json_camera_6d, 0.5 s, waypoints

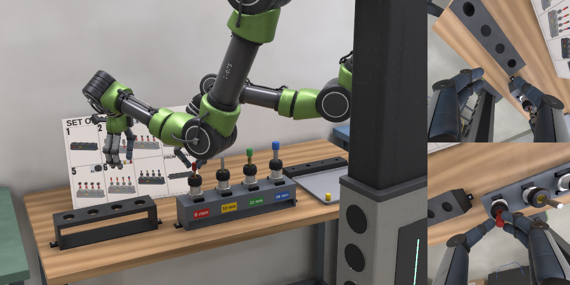R -59 59 1792, 3 94 35, 99 -7 11, 10, tips 0 -14 145, 12 12 145, -12 14 146. L -257 47 1726, 3 94 35, 38 -34 86, 51, tips 0 35 146, 12 -33 146, -12 -33 147. Base. Camera 1690, -3 -94 -35
{"right": {"position": [-0.059, 0.059, 1.792], "rotation": [-0.132, -0.341, 0.931, 0.991, -0.072, 0.114], "gripper": 0.010, "thumb": [0.000, -0.014, 0.145], "index": [0.012, 0.012, 0.145], "middle": [-0.012, 0.014, 0.146]}, "left": {"position": [-0.257, 0.047, 1.726], "rotation": [-0.922, -0.106, 0.372, 0.385, -0.337, 0.859], "gripper": 0.051, "thumb": [0.000, 0.035, 0.146], "index": [0.012, -0.033, 0.146], "middle": [-0.012, -0.033, 0.147]}, "base": [0.000, 0.000, 0.000]}

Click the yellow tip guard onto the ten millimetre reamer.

{"right": {"position": [-0.003, 0.029, 1.779], "rotation": [-0.246, -0.331, 0.911, 0.969, -0.112, 0.221], "gripper": 0.027, "thumb": [0.000, -0.022, 0.145], "index": [0.012, 0.021, 0.146], "middle": [-0.012, 0.022, 0.146]}, "left": {"position": [-0.257, 0.047, 1.726], "rotation": [-0.922, -0.106, 0.372, 0.385, -0.337, 0.859], "gripper": 0.052, "thumb": [0.000, 0.035, 0.146], "index": [0.012, -0.034, 0.146], "middle": [-0.012, -0.034, 0.147]}, "base": [0.000, 0.000, 0.000]}
